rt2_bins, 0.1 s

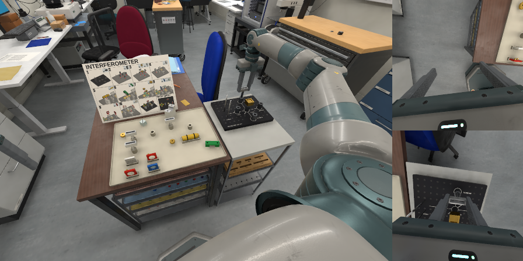R 643 -658 853, 0 0 -100, -26 -97 0, 48. L 561 330 937, 0 0 -100, -1 -100 0, 128. Camera 124 -41 1338, 58 -34 -74, -50 -86 0

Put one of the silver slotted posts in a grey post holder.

0 128 128 126 128 128 128 180 128 128 128 128 128 128 0
